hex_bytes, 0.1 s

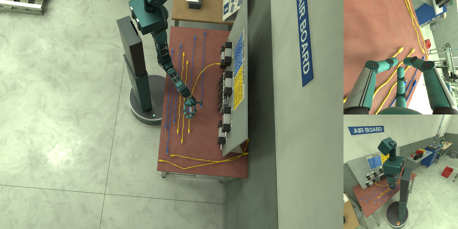R 199 2042 632, 3 55 -83, -86 -42 -30, 16, tips 0 -16 152, 14 8 152, -14 8 153. Base. Camera 2122, 3 95 30, 100 -3 0

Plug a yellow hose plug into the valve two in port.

7EA81088C7DB7EA81EE3E800800800800800800800800800800800800
